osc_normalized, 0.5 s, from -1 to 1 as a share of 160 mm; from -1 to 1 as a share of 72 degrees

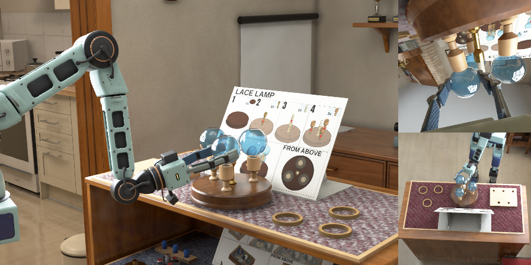R 651 -47 160, 96 -14 25, 15 99 0, 76. Camera -153 -1380 546, 47 86 -21, 87 -48 -2

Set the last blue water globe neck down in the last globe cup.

[0.000, 0.000, 0.000, 0.002, 0.003, 0.000, -0.40]
